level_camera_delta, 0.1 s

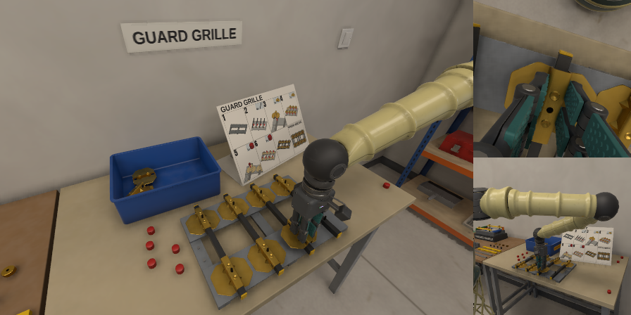R 183 491 355, 0 100 0, -87 0 -50, 20. Base. Camera 555, 1 58 81, 100 -1 0

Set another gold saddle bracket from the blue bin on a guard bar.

R499501499500500500481 B500500500
